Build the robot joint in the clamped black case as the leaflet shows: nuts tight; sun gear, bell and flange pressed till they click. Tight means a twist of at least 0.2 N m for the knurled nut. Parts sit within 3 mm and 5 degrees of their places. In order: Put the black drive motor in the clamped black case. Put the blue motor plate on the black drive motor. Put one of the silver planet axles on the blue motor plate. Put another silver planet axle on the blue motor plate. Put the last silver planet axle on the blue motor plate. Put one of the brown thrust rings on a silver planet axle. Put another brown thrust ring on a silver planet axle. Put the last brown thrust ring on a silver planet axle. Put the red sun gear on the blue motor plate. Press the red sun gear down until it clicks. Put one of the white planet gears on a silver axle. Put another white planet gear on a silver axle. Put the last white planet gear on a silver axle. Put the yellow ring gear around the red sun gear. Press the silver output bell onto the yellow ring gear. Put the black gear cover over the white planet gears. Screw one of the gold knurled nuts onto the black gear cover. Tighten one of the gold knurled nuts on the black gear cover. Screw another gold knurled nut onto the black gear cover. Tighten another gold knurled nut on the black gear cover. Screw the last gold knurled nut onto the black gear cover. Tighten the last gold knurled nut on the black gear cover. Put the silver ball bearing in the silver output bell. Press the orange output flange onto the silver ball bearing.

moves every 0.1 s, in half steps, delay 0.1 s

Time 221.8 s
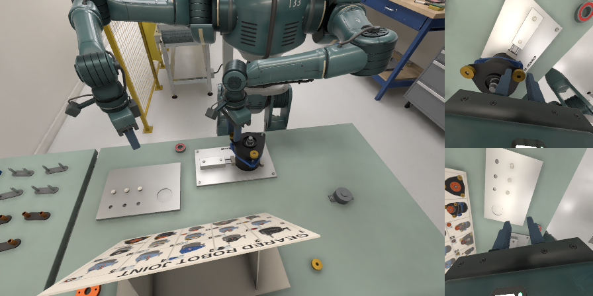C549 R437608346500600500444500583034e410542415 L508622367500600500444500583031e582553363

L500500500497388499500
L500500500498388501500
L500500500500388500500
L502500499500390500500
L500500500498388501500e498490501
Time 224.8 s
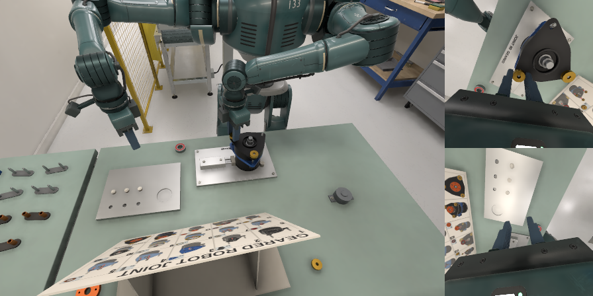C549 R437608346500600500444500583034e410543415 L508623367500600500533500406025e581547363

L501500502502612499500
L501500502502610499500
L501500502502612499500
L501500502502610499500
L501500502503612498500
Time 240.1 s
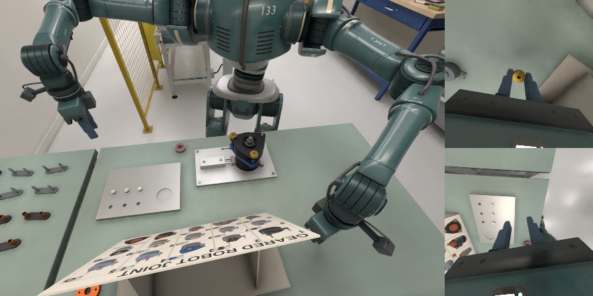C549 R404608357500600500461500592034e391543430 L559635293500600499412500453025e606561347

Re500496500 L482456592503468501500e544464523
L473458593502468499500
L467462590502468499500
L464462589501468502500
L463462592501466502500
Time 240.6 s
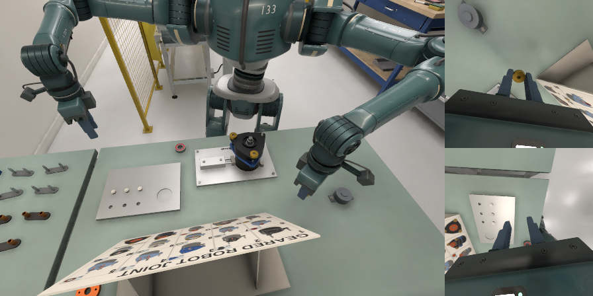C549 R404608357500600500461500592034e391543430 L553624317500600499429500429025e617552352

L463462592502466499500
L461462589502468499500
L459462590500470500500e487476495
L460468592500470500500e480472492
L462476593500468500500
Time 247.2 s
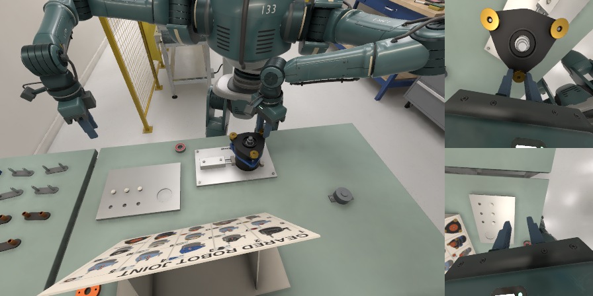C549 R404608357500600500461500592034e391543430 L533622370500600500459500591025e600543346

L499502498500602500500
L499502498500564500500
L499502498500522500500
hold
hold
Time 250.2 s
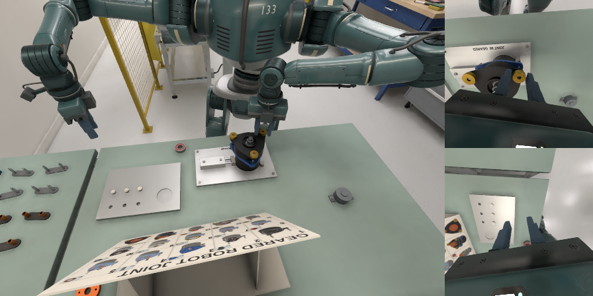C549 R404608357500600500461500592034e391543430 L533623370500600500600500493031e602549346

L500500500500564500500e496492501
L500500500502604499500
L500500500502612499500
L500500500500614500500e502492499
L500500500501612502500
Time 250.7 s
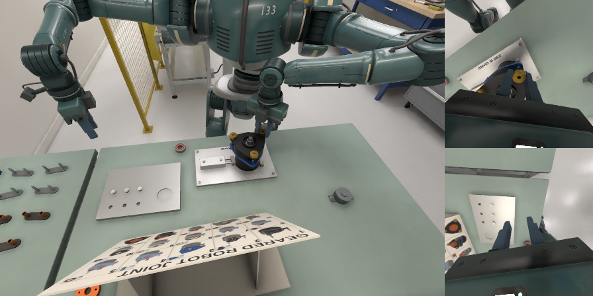C549 R404608357500600500461500592034e391543430 L533623370500600500575500434025e601548346

L500500500502612499500
L502500499502610499500e498492501
L502500499502612499500
L502500499502612499500
L502500499502610499500e500492500
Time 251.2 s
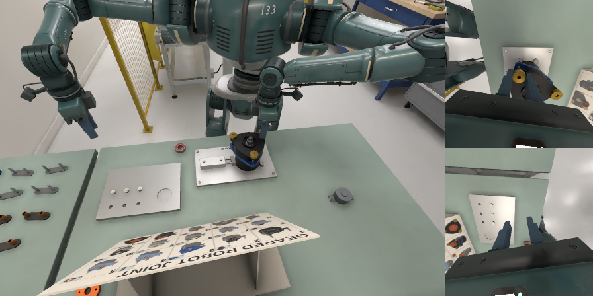C549 R404608357500600500461500592034e391543430 L533623370500600500480500402025e601546346

L502500499502612499500
L501500497502612499500
L501500497502612499500e500492500
L501498497502612499500
L501498497502612499500
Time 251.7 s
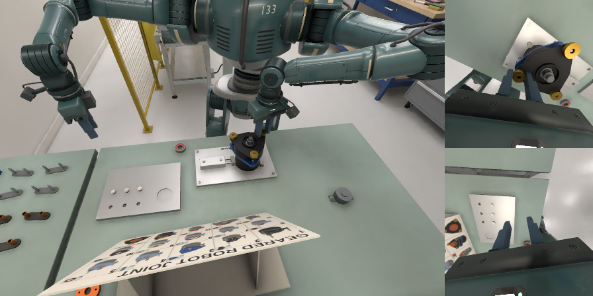C549 R404607357500600499461500592034e391543430 L533623370500600500405500468025e601545346

L501498497502610499500e498492501
L499498496500612500500
L499498496500612500500
L498498497500612500500e496490501
L498498497500612500500
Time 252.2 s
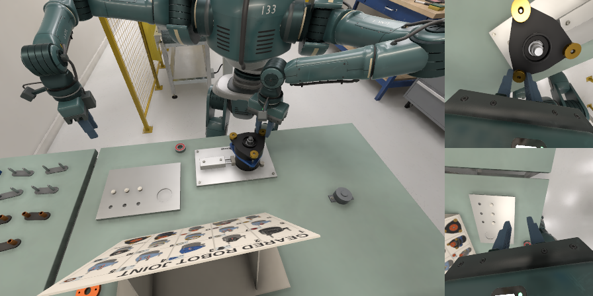C549 R404608357500600500461500592034e391543430 L533623370500600501424500565025e601544346

L498498497500612500500
L498498497500612500500e496494501
L499498498501604502500
L497498499501566502500
hold
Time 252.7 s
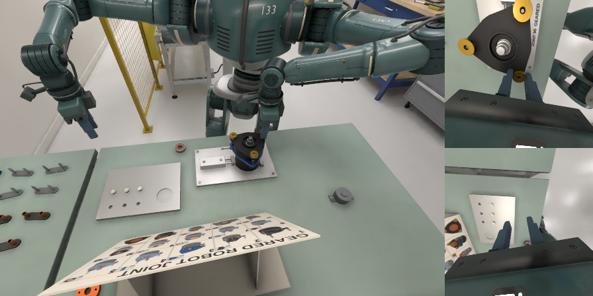C549 R404608357500600500461500592034e391543430 L533623370500600500512500599025e600542346

L497498499500504500500
hold
hold
L497498499500452500510
L497498499500406500506e502498499
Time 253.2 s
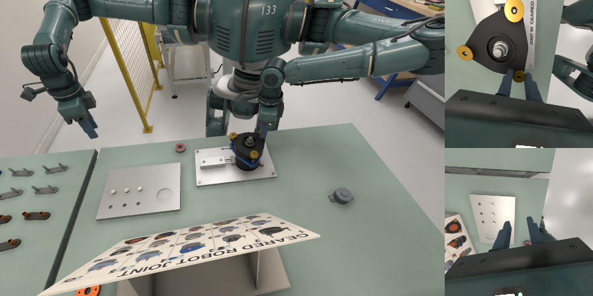C549 R404608357500600500461500592034e391543430 L533623370500600500513500599026e600542346

L500500500500390500500
L500500500498388501500
L500500500498388501500e503504501
L500500500500388500500
L500500500500388500500
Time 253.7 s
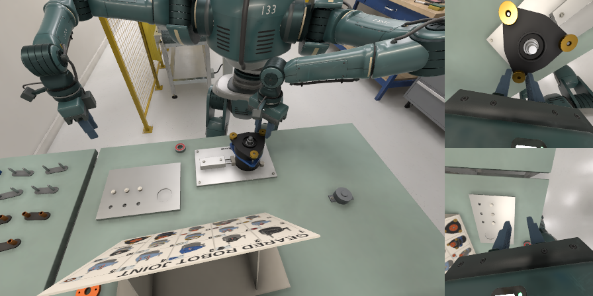C549 R404608357500600500461500592034e391543430 L533623370500600500422500562031e600543346

L500500500500388500500e500504500
L500500500498388501500
L500500500498388501500
L501500502500388500500e504504499
L500500500500388500500
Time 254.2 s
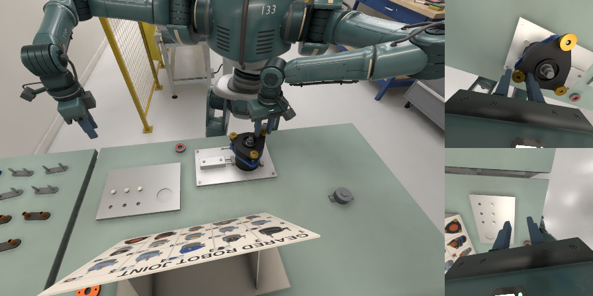C549 R404608357500600500461500592034e391543430 L533623370500600500407500463031e601545346

L500500500497388499500
L500502500497388499500e499504498
L500500500500388500500
L500500500500388500500
L500500500498390501500e503504501
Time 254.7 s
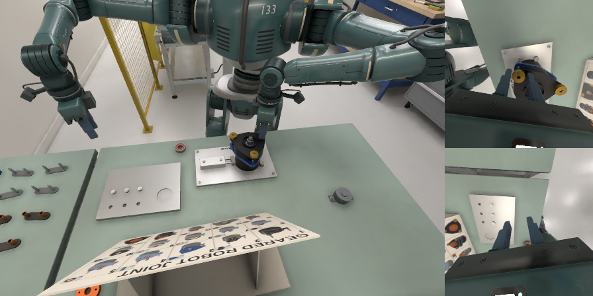C549 R404608357500600500461500592034e391543430 L533623370500600500485500401031e601546346

L500500500498390501500
L500500500500388500500
L500500500500388500500e500504500
L500500500498390501500
L500500500497388499500
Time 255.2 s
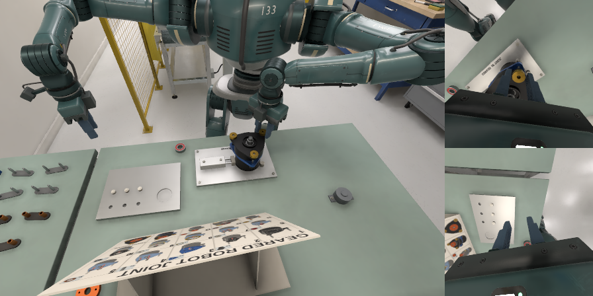C549 R404608357500600500461500592034e391543430 L533623370500600500577500436031e602548346

L500500500500386500500e500506500
L500500500500404500484
L500500500500482500500
L500500500500564500500
L500500500500604500500e496492501
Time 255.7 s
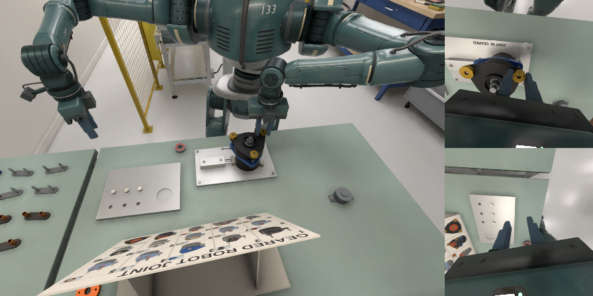C549 R404608357500600500461500592034e391543430 L533623370500600500599500490024e602549346

L500500500502612499500
L500500500502614499500
L500500500500612500500e500492500
L500500500500612500500
L500500500502612499500
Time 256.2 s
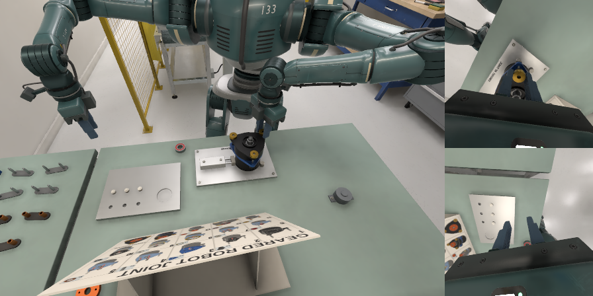C549 R404608357500600500461500592034e391543430 L533623370500600500541500409024e601547346

L502500499502610499500e498492501
L502500499502610499500
L502500499502612499500
L502500499502612499500e500492500
L501500497502610499500
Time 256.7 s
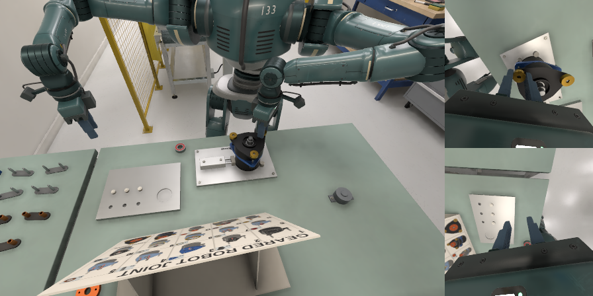C549 R404608357500600500461500592034e391543430 L533623370500600500442500419024e601546346

L501500497502612499500
L501500497502610499500e500492500
L501500497502610499500
L501500497500612500500
L501500497500610500500e498492501
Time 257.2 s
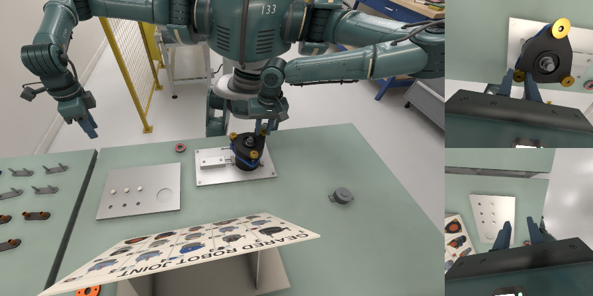C549 R404608357500600500461500592034e391543430 L533623370500600500400500508024e601544346

L499500498500612500500
L498500497500612500500
L498500497500612500500
L499500498500610500500e494490502
L499500498500610500500
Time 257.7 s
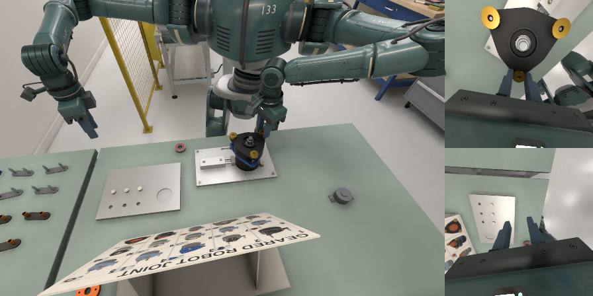C549 R405608357500600500461500592034e391543430 L533623370500600500458500591024e600543346

L499498498502604499500
L499498498502566499500
L497498499500524500500
hold
hold
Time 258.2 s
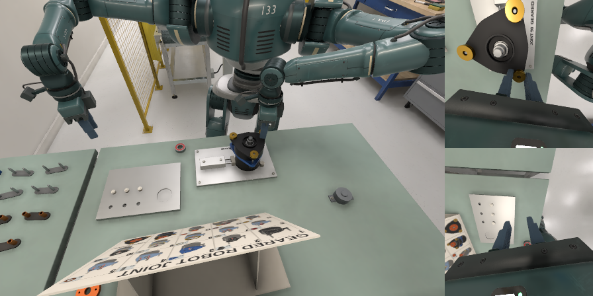C549 R404608357500600500461500592034e391543430 L533623370500600500516500599024e600542346

L497498499500454500510
L497498499498406501507e500500500
L500500500498388501500
L500502500500388500500
L500500500500388500500e502504499
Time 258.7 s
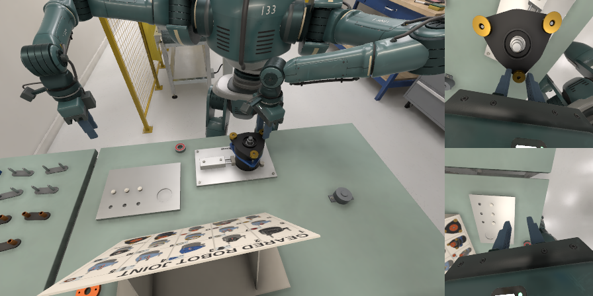C549 R404608357500600500461500592034e391543430 L533623370500600500454500589031e600542346

L500500500500388500500
L501500502498388501500
L502502499498388501500e503504501
L500500500500388500500
L500500500500390500500
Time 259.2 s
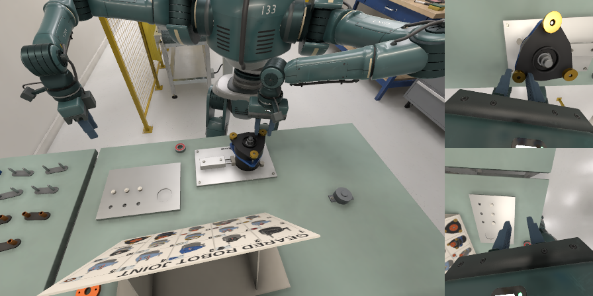C549 R404608357500600500461500592034e391543430 L533623370500600500400500504031e600544346

L500500500498390501500e498504501
L500500500498388501500
L500500500500388500500
L500500500500388500500e500504500
L500500500500388500500
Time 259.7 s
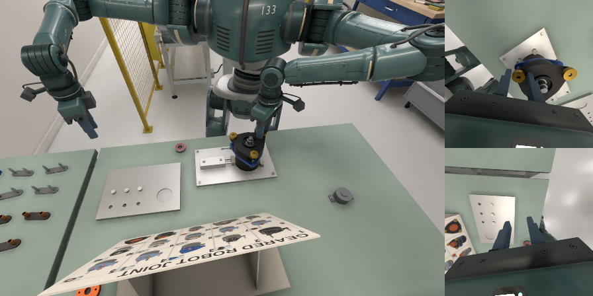C549 R404608357500600500461500592034e391543430 L533623370500600500455500411031e601546346

L500500500498390501500
L500500500497388499500e499504498
L500500500499388498500
L500500500500388500500
L500500500498388501500e503504501
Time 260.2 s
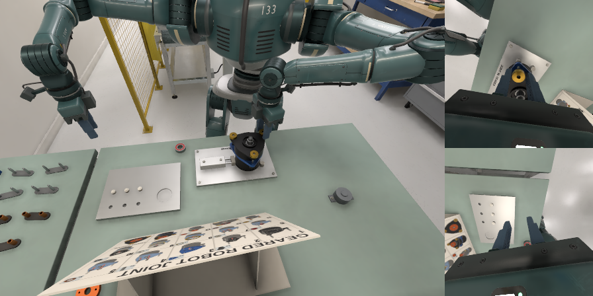C549 R404608357500600500461500592034e391543430 L533623370500600500546500411031e601547346

L500500500498390501500
L500500500500390500500
L501500502500388500500e504506499
L500500500500402500484
L500500500500480500500
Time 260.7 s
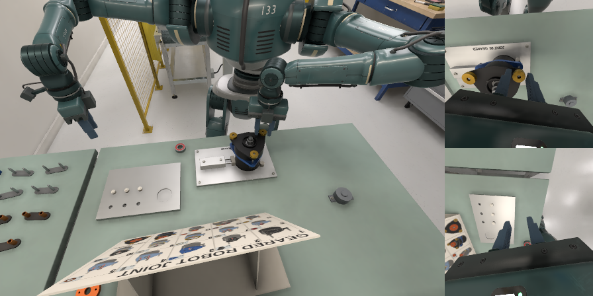C549 R404607357500600500461500592034e391543430 L533623370500600500600500493031e602549346

L500500500500564500500
L500500500500604500500e496486501
L500500500500612500500
L500500500500612500500
L500500500502612499500
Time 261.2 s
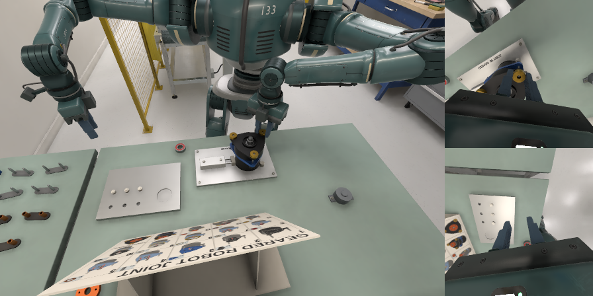C549 R404608357500600500461500592034e391543430 L533623370500600500567500426025e601548346

L500500500502610499500e497492499
L500500500500612500500
L502500499500612500500
L502500499502612499500e496492501
L502500499502614499500
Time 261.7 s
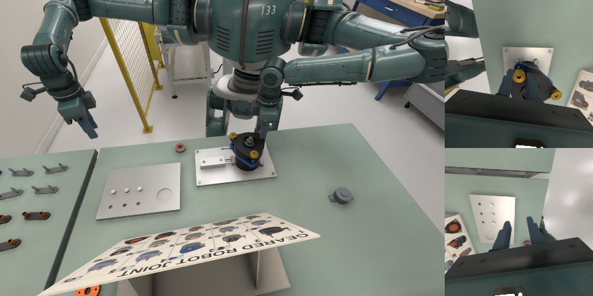C549 R404608357500600500461500592034e391543430 L533623370500600500480500402025e601547346

L501500497502610499500
L501500497502610499500e500492500
L501500497502610499500
L501500497500610500500
L501500497500612500500e498492501
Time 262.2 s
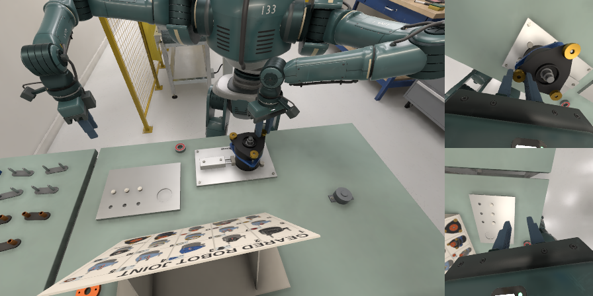C549 R404608357500600500461500592034e391543430 L533623370500600500406500467025e600545346

L501500497502614499500
L499500498502612499500
L499500498500610500500
L499500498500612500500e496492501
L499500498500612500500
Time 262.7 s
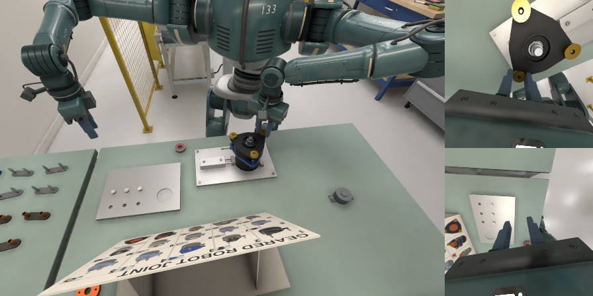C549 R404608357500600500461500592034e391543430 L533623370500600500424500565025e600544346

L499500498500610500500
L499498498500612500500
L499498498502606499500e496492501
L499498498502566499500
L499498498500524500500
